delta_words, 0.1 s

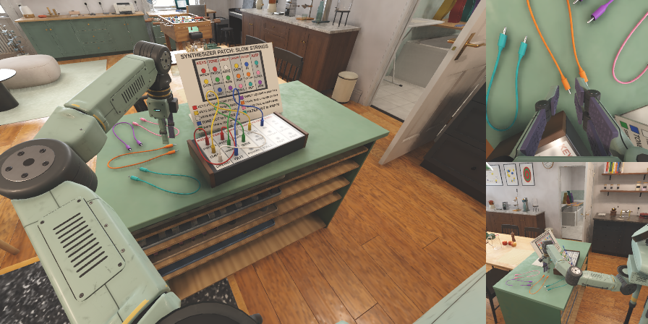R -260 394 555, -12 99 0, -4 0 100, 25. Base. Head -26 43. Camera 471, 0 68 73, 100 0 0

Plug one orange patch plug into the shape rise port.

R right 4 down 2 near 1 tipaway 1 ccw 12 tipright 6 B500500500
